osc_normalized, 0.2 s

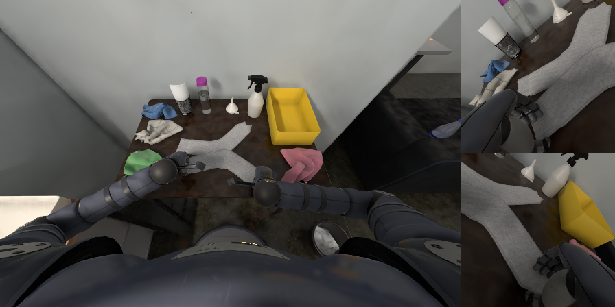R 359 -109 703, 0 0 -100, 97 -25 0, 34, tips 15 22 124, 21 71 125, 4 71 125, -12 72 122, -28 74 110. L 421 192 705, 0 0 -100, -99 -14 0, 34, tips 15 -23 124, 21 -72 126, 4 -71 126, -12 -72 122, -28 -74 109. Base. Head 0 57. Camera 120 0 1301, 54 0 -84, 0 -100 0

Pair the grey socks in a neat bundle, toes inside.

[0.001, 0.000, -0.017, 0.000, 0.000, 0.000, 0.28, 0.000, 0.000, 0.000, 0.000, 0.000, 0.000, 0.000, 0.000, 0.000, 0.000, 0.000, 0.000, 0.000, 0.000, 0.000, 0.002, -0.001, -0.009, 0.000, 0.000, 0.000, 0.30, 0.000, 0.000, 0.000, 0.000, 0.000, 0.000, 0.000, 0.000, 0.000, 0.000, 0.000, 0.000, 0.000, 0.000, 0.000, 0.000, 0.000, 0.000, 0.000, 0.000]
